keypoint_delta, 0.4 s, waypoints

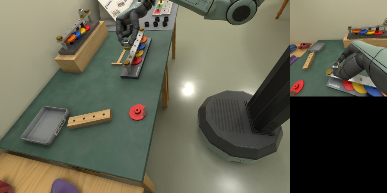R -132 339 579, -14 69 -71, -97 3 22, 9, tips 20 35 148, 21 73 150, 8 54 76, -13 51 67. Base. Camera 1310, -12 78 61, 99 15 0

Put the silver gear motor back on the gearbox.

R501509499490499503508499499t503522493i503480493m500500500r500500501 B500500500
